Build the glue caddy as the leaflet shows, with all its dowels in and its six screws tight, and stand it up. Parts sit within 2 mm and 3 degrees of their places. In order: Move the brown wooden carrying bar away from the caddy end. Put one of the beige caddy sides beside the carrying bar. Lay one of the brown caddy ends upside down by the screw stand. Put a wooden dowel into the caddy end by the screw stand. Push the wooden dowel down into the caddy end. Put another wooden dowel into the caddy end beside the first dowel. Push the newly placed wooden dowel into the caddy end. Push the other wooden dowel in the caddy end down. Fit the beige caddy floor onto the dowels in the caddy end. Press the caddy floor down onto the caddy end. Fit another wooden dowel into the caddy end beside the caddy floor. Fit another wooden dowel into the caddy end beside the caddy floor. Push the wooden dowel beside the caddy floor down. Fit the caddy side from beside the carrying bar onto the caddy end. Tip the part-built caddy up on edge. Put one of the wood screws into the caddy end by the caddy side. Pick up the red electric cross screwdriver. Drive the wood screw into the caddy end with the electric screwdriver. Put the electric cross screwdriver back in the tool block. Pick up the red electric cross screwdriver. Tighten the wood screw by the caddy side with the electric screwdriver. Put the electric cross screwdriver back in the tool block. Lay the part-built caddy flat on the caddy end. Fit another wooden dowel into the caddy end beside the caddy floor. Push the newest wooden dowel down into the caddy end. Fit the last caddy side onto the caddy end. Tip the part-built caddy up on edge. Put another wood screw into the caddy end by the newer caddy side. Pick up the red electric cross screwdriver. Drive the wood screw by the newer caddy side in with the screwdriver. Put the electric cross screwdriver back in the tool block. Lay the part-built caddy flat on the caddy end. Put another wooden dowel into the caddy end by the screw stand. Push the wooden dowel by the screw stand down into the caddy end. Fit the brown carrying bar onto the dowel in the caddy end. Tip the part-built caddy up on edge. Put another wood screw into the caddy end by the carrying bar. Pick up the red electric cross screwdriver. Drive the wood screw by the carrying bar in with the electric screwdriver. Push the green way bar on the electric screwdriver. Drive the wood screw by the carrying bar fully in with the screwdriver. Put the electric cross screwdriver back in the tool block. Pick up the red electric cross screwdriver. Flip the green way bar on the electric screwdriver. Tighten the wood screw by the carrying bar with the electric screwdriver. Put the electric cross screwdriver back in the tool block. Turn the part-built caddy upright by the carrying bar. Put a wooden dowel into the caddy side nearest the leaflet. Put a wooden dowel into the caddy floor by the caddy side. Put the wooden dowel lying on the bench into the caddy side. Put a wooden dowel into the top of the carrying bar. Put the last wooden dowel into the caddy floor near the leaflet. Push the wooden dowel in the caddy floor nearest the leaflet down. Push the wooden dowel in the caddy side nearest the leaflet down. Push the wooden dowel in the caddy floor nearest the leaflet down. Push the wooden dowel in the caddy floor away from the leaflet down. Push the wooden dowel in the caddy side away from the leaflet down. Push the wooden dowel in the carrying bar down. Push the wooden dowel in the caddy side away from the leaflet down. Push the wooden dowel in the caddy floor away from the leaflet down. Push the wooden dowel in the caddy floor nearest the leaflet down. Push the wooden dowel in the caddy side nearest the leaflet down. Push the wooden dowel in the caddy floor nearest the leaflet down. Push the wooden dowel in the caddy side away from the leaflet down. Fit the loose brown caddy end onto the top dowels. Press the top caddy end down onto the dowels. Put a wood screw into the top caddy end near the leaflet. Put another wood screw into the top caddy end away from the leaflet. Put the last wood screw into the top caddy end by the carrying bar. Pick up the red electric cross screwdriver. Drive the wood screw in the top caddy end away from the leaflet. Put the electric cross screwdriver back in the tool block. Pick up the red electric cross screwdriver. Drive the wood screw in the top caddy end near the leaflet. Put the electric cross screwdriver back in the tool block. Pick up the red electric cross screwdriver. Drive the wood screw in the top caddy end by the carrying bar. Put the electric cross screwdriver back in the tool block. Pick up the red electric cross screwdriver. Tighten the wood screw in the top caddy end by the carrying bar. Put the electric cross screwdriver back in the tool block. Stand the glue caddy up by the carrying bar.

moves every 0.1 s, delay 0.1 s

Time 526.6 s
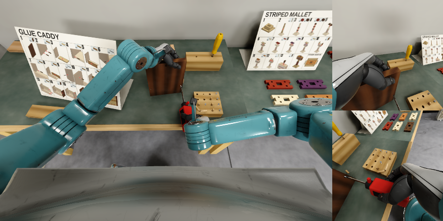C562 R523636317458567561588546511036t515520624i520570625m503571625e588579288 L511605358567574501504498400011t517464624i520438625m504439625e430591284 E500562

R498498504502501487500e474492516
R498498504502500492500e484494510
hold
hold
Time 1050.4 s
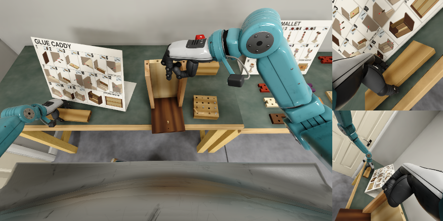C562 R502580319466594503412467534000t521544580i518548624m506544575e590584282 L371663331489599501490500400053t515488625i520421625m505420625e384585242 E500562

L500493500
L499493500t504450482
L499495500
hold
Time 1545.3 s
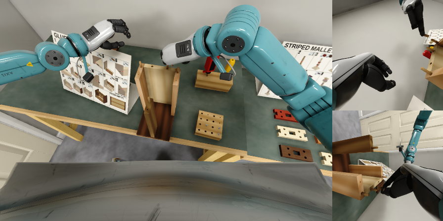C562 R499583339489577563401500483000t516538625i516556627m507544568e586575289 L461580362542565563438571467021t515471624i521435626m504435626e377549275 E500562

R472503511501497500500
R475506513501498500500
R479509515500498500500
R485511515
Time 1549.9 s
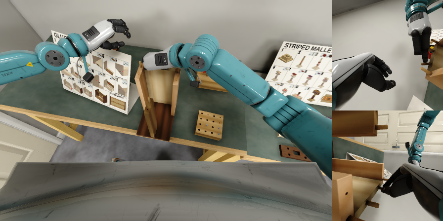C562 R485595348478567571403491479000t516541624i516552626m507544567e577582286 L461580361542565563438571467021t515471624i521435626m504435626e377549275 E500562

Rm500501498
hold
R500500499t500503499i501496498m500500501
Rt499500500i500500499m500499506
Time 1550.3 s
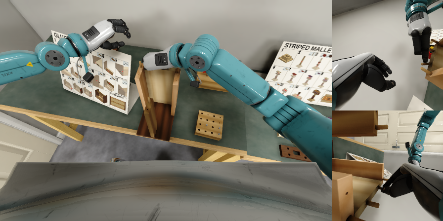C562 R485595348478567571403491479000t516541624i517552626m507545565e577582286 L461580361542565563438571467021t515471624i521435626m504435626e377549275 E500562

R501500499t500492500i499508500m500500506
Rt500489500i499511500m500500506
Rm500499504
R500499500500499500500m500499503
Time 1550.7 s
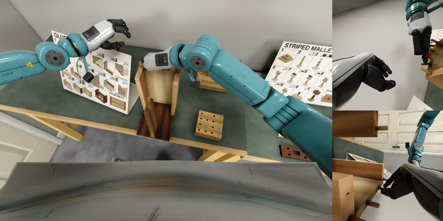C562 R486595348478567571403491479004t515533624i516560625m507544572e578583286 L461580361542565563438571467021t515471624i521435626m504435626e377549275 E500562

R500500500500492499500e502495504
R500501501501485497500
R501501503502482496500
R501501504502482496500
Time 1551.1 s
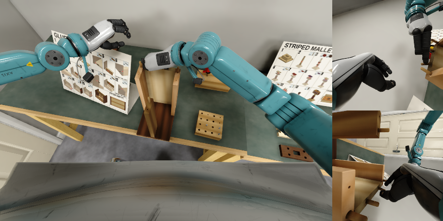C562 R485595348472567569406493468008t516530624i516563625m507543574e579580287 L461580362542565563438571467021t515471624i521435626m504435626e377549275 E500562

R500501505501482497500
R499501506501484497500
R499502505501490498500
R498502504
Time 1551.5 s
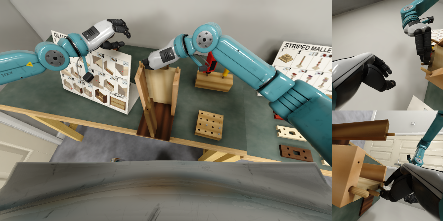C562 R485595350458567561417499445008t516530624i516563625m507543574e578574292 L461580362542565563438571467021t515471624i521435626m504435626e377549275 E500562

R498501503
R498501503
hold
hold
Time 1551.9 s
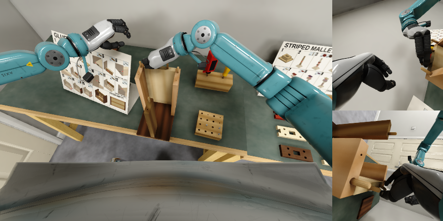C562 R484596351457567560418499442008t516530624i516563625m507543574e576574293 L461580362542565563438571467021t515471624i521435626m504435626e377549275 E500562

R500500501
hold
hold
hold
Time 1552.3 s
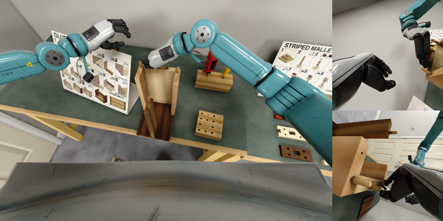C562 R484596352457567560418499442008t516530624i516563625m507543574e576573293 L461580362542565563438571467021t515471624i521435626m504435626e377549275 E500562

Rt500505500i500496500
hold
Ri500495500
Rt499504500i500495500
Ri500495500
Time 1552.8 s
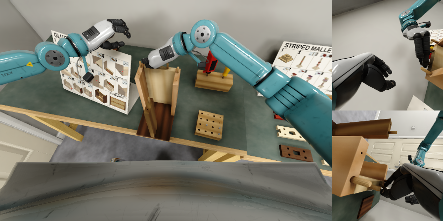C562 R484596351457567560418499442001t515535624i516558626m507543574e576573293 L461580361542565563438571467021t515471624i521435626m504435626e377549275 E500562

Rt500504500i501495500
Rt500501500i500498500
Rt501504499i501495498m500500499
Rt501506498i501493497m500500497
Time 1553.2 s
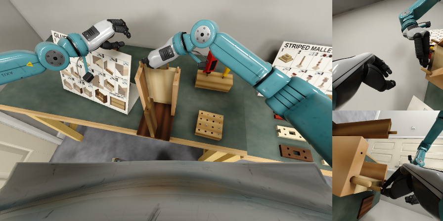C562 R484596351457567560418499442000t515536625i516556626m507543574e576573293 L461580361542565563438571467021t515471624i521435626m504435626e377549275 E500562

Rt500508497i501492497
Rm500500497
Rt500507498m500500497
Rm500500497
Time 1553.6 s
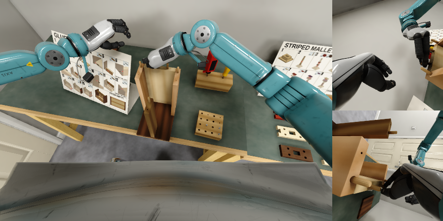C562 R484596351457567560418499442000t515537624i516556626m507543570e576573293 L461580361542565563438571467021t515471624i521435626m504435626e377549275 E500562

hold
Rt501507498m500500497
hold
hold
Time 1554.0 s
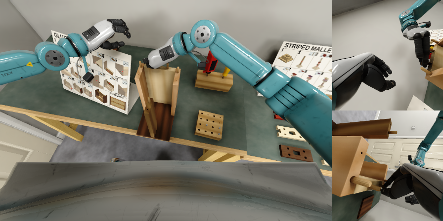C562 R484596351457567560418499442000t515537624i516556625m507544566e576573293 L461580361542565563438571467021t515471624i521435626m504435626e377549275 E500562

Rm500501498
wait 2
R500500499502502500500
R500500498503503500500
R501500498503505500500
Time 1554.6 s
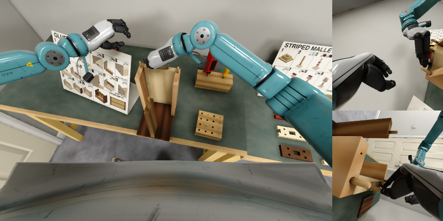C562 R484596351458566562417500444000t515537624i516556625m507545565e576574293 L461580361542565563438571467021t515471624i521435626m504435626e377549275 E500562

R501499498504506500500
R501500498505506500500
R501500497504506501500
R501500497504507502500
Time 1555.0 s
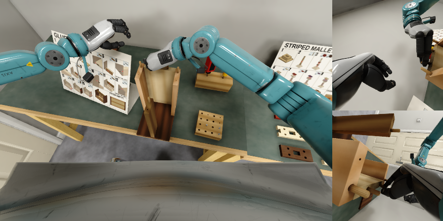C562 R484596350464562570412503452000t515537624i516556626m507545565e579576291 L461580361542565563438572467021t515471624i521435626m504435626e377549275 E500562

R502499497504507503500
R501499497503507503500
R500499497502507503500
R500500497502506503500
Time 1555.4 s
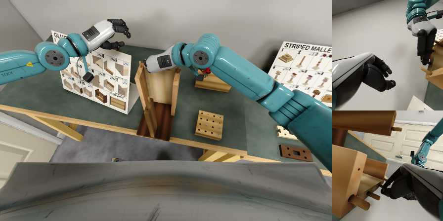C562 R485595350469557576408502462000t515537624i516556626m507545565e580580287 L461580361542565563438571467021t515471624i521435626m504435626e377549275 E500562

R500500498502504503500
R501500499501502502500
hold
hold
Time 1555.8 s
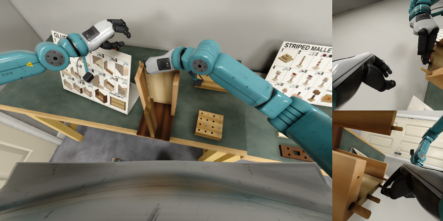C562 R485595349471555578406499465000t515537624i516556626m507545565e580582285 L461580361542565563438571467021t515471624i521435626m504435626e377549275 E500562

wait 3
R500501500t500505499i501494499
Rt500502500i500498500
Rt500499500i500501500
hold
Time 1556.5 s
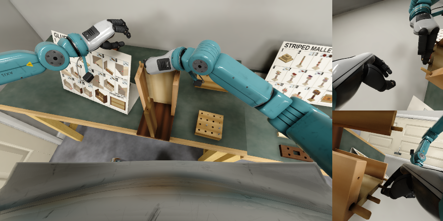C562 R485595349471555578406499465000t515537625i516556626m507545565e580582285 L461580361542565563438571467021t515471624i521435626m504435626e377549275 E500562

Rt500499499i500501499
Rt500499500
Rt501498500i500501500
R500499500t500494500i499507500m500500502
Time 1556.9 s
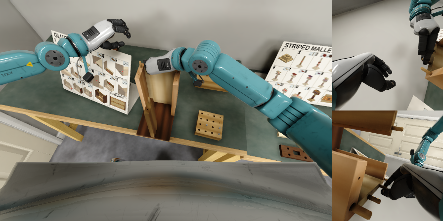C562 R485595349471555578406499465001t515535624i516558625m507545565e580582285 L461580361542565563438571467021t515471624i521435626m504435626e377549275 E500562

Rt500495500m500501504
Ri500505500m500499507
Ri500501500
Rm499500502
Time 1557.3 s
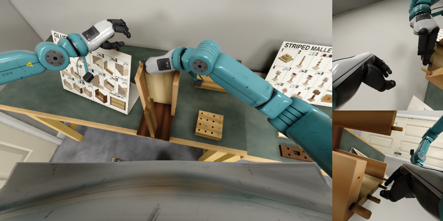C562 R485595349471555578406499465008t515531624i515564625m507545569e580582285 L461580361542565563438571467021t515471624i521435626m504435626e377549275 E500562

Rt500498500i499501500m499500502
Ri500501500
R500499500m500500502
R501497499m500500502
R501494498
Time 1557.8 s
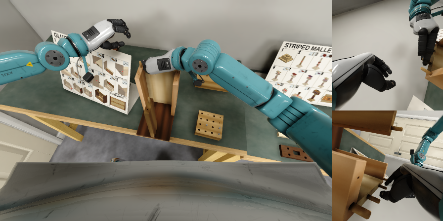C562 R485595349471555578406499465010t515529624i516565626m506544574e580582285 L461580361542565563438571467021t515471624i521435626m504435626e377549275 E500562

R501491497
R501488496
R501484496
R501481497
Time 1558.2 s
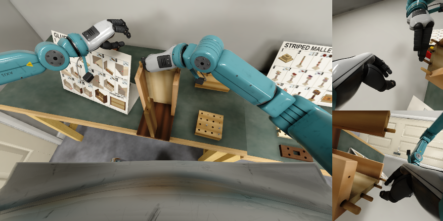C562 R486590348471555578406499465010t515529624i516565626m506544574e581581285 L461580361542565563438571467021t515471624i521435626m504435626e377549275 E500562

R501480498
R502483499
R501488499
R500493500
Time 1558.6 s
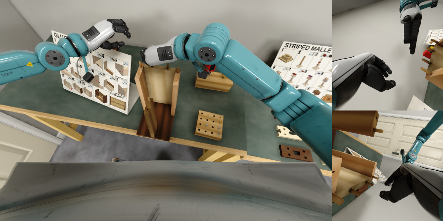C562 R486582347471555578406499465010t515529624i516565626m506544574e582578288 L461580361542565563438571467021t515471624i521435626m504435626e377549275 E500562

R499496500
hold
hold
hold
R500500500498502501500 L498500500
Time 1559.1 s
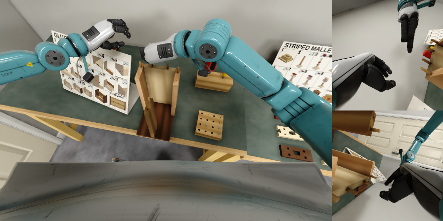C562 R486581347471555578406499465010t515529624i516565626m506544574e581578289 L461580361542565563438571467021t515471624i521435626m504435626e377549275 E500562

R500500500494504502500 L497500499
R500500501491506504500 L496500499
R500500502489507505500 L495499498
R500500502488508506500 L495500499
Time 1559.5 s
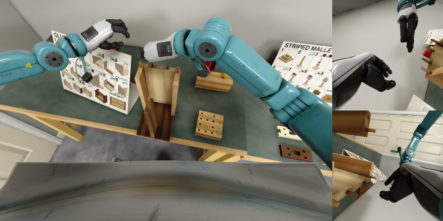C562 R486581347473560576405494471010t515529624i516565626m506544574e580578288 L460580361542565563438572467021t515471624i521435626m504435626e376549274 E500562

R500500502488509505500 L495500499
R500499503488509505500 L495500499
R499499503488508505500 L495499498
R500500503488508506500 L496499498
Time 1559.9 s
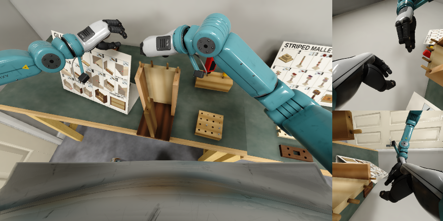C562 R486582347477570567403482485010t515529624i516565626m506544574e577580288 L458580361542565563438572467021t515471624i521435626m504435626e375547273 E500562

R499501502488508506500 L496498498
R500500502488509505500 L496498499
R500500502488509505500 L496499500
R499500503488508506500
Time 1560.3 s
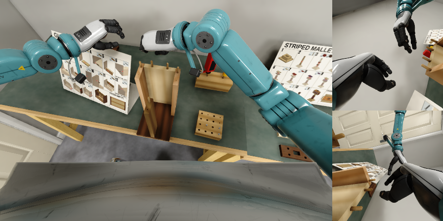C562 R486582348478580556404473501010t515529624i516565626m506544574e574581288 L456579360542565563438571467021t515471624i521435626m504435626e374546272 E500562

R499500503488508505500 L499499500
R500499503488508505500
R500499503488508505500
R500501502487508506500
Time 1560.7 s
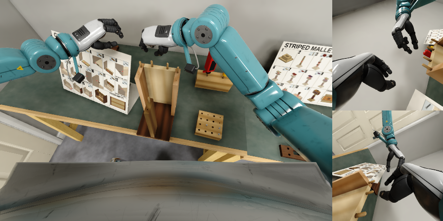C562 R486582349477588542408466521010t515529624i516565626m506544574e570582289 L455579360542565563438571467021t515471624i521435626m504435626e374545272 E500562

R500501502488509506500e498498502 L500500500
R500501503488509505500e503495504
R501501503488508505500e501496503
R500501503488508506500e497499501
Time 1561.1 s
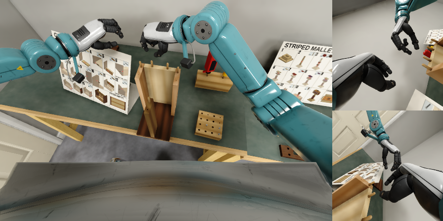C562 R486583349474592530414464537010t515529624i516565626m506544574e570581290 L455579360542565563438571467021t515471624i521435626m504435626e374545272 E500562

R500500502488508505500e500497502
R500500501490507504500e504494504
R501500501492505504500e504496503
R501500502495504503500
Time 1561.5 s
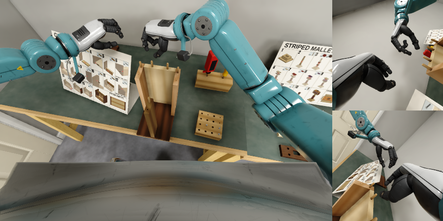C562 R486583349470594517422466552010t515529624i516565626m506544574e570579291 L455579360542565563438572467021t515471624i521435626m504435626e374545272 E500562

R500501501497503502500
R499501500498501501500
hold
hold
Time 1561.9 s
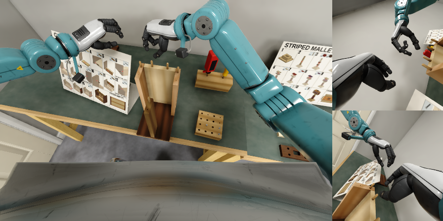C562 R486584350467594512425466557010t515529624i516565626m506544574e570579291 L455579360542565563438571467021t515471624i521435626m504435626e374545272 E500562

hold
Rt505502501i499503500m500500501
Rt528514497i499523500m499502517
Rt546533485i500551492m498527544
Rt545549468i506565478m497579543
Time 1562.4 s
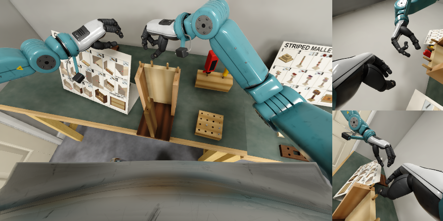C562 R486583350467594512425466557010t533536624i515579626m505544586e570579291 L455579360542565563438571467021t515471624i521435626m504435626e374545272 E500562

Rt520556458i510552473m499599513
Rt496545463i509528479m500580481
Rt486527479i507511490
Rt491509494i502500501m501511490
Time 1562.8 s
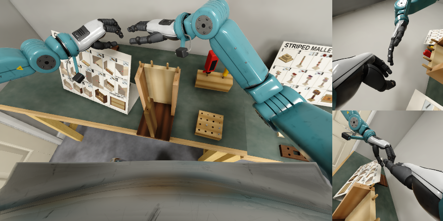C562 R486583350467594512425466557031t564597579i524641600m504646609e570579291 L455579360542565563438571467021t515471624i521435626m504435626e374545272 E500562

Rt497494505i495477519m500482513
Rt495479512i491444530m499432521
Rt485466512i492420522m501401490
Rt472457502i497431507m502421459
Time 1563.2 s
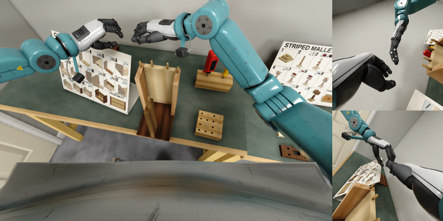C562 R486583350467594512425466557000t554589585i518605624m503604625e570579291 L455579360542565563438571467021t515471624i521435626m504435626e374545272 E500562

Rt472463494m503462452
Rt481476494i501483496
Rt490488496
Rt495495498i501495499
